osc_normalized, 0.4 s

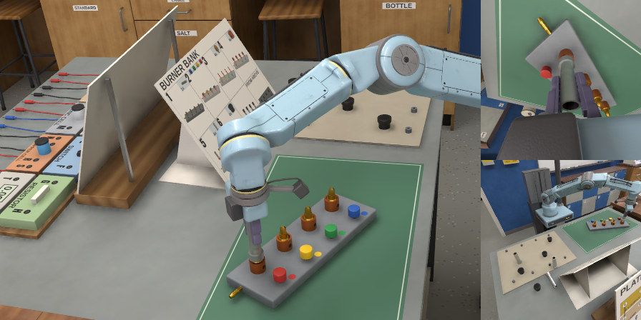R 600 419 112, 0 0 -100, 63 -77 0, 21. Base. Camera 262 1320 860, 31 -80 -52, -95 -30 -11

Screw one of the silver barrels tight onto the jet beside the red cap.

[0.006, 0.003, 0.000, 0.000, 0.000, -0.206, 0.67, 0.000, 0.000, 0.000]
